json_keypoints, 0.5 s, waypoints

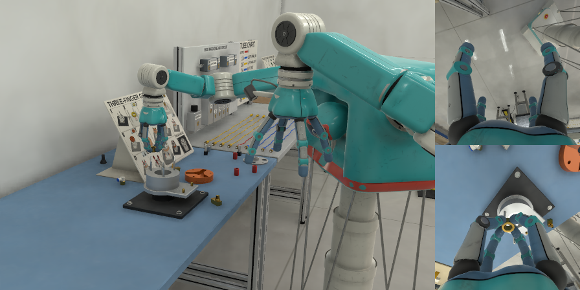R 564 -220 162, 1 -2 -100, -81 58 -2, 16, tips 0 -13 123, 14 0 123, 0 16 123, -14 0 123. L 338 366 305, 0 0 -100, 0 -100 0, 126, tips 0 73 123, 73 0 123, 0 -73 123, -73 0 123. Base. Camera 598 1110 536, -17 -95 -26, -99 16 3
{"right": {"points": [562.4, -217.6, 282.2, 578.2, -230.1, 162.6, 549.2, -209.4, 161.9], "thumb": [0.0, -12.6, 123.1], "index": [14.3, 0.0, 123.5], "middle": [0.0, 16.4, 122.9], "ring": [-14.5, 0.0, 123.3]}, "left": {"points": [338.7, 366.1, 425.0, 338.5, 293.0, 305.1, 338.4, 439.1, 305.0], "thumb": [0.0, 72.7, 123.1], "index": [72.8, 0.0, 123.1], "middle": [0.0, -72.8, 123.1], "ring": [-72.8, 0.0, 123.1]}, "base": [0.0, 0.0, 0.000]}

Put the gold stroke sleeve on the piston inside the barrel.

{"right": {"points": [536.4, -188.4, 255.4, 547.0, -193.4, 135.5, 527.4, -187.9, 135.3], "thumb": [0.0, -4.4, 119.1], "index": [1.2, -2.0, 116.4], "middle": [0.0, 5.4, 117.8], "ring": [-1.4, -2.0, 116.3]}, "left": {"points": [338.8, 366.0, 425.2, 338.6, 292.9, 305.3, 338.5, 439.0, 305.2]}, "base": [-0.1, 0.0, 0.000]}
